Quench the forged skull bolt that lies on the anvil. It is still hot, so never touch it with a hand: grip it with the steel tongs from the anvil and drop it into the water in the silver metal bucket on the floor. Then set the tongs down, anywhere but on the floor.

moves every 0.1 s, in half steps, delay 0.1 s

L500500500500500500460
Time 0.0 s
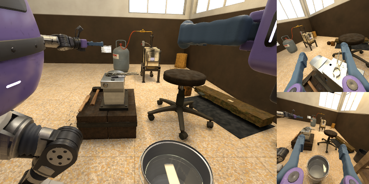C523 R532501298501507600600506498100e454510226 L436521496566507575575496434100e360502387

L503502501499502503460
L507504500498506504460
L514508503495514508460
L522510505494522513466
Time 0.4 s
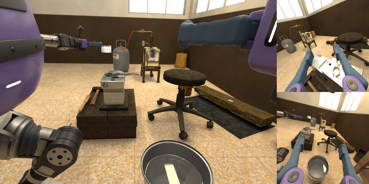C523 R532501298501507600600506498100e454510226 L437522496568509572573497432060e358500388

L529516505491530520500
L537520505488538526500
L541524505486544530500
L541526505486546530500
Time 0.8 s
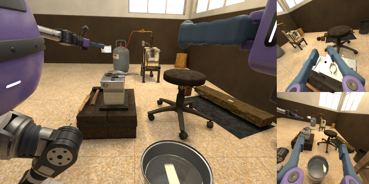C523 R532501298501507600600506498100e454510226 L446526497583529548550503413026e350481415

L545526507485540533500
L546528509486530535500e543412612
L543528508491518534500e549448580
L537524510496504531500e540470552
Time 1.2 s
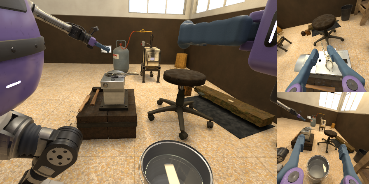C523 R532501298501507600600506498100e454510226 L454531499582551526528503404026e355466435

L534520512498496527500e540478544
L528516511499492524500e534480535
L523512509501488521500e530482528
L519512507504488517500e527488523
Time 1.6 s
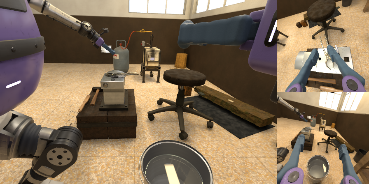C523 R532501298501507600600506498100e454509226 L462536501568567528531509405026e366460446

L519512507504488517500e523508514
L517512508504486517500e518528503
L524514511504482521500
L535522514505474530500
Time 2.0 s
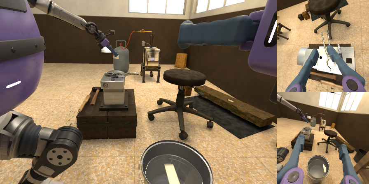C523 R532501298501507600600506498100e454510226 L465539502557574535537515408026e369462448

L540524517508470535500
L533518515508474531500
L524512511506480525500
L516508506504486517500
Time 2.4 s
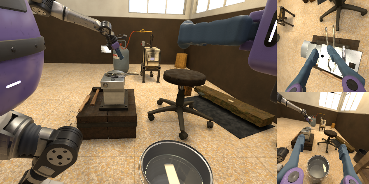C523 R532501298501507600600506498100e454510226 L473543505531582548549529418026e383471452

L509504504501492509500
L503502501
L500500500500500500500
hold
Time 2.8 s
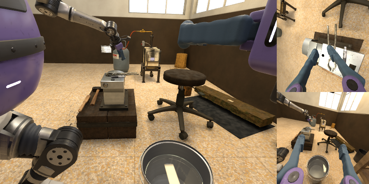C523 R532501298501507600600506498100e454510226 L475544506523583551552534421026e390471454

hold
R500504500 L500504500
R500516500e500516500 L500518500e502512503
R500532500e500534500 L500534500e502530503
